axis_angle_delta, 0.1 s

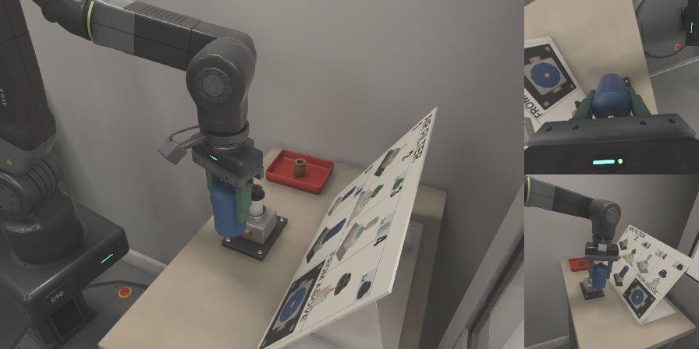R 510 118 1027, 0 0 -100, -99 16 0, 53. Camera 815 -247 1443, -44 67 -60, 83 55 0

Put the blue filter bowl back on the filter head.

position: -0.2 1.8 2.9; rotation: 0.00 0.00 1.00 25.5; gripper: 4.3
